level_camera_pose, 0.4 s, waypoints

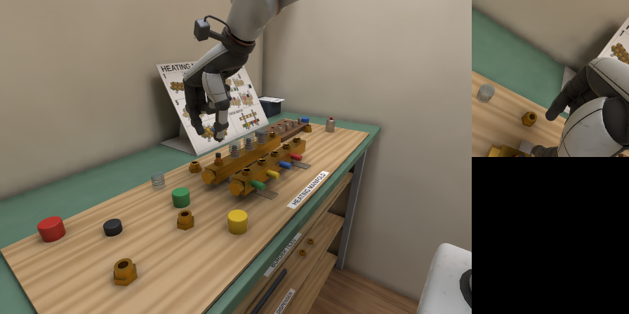R -66 184 570, 1 100 0, -70 0 71, 25, tips 21 33 176, 22 99 178, 9 61 99, -14 57 89, -30 56 80. Base. Camera 321, -1 41 91, 100 2 0
R483546392501600500430500571025t500500500i500500500m500500500r500500500l500500500 B500500500

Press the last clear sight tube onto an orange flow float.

R458552384500600500422500563026i500501500m500501507r500500504l500499504
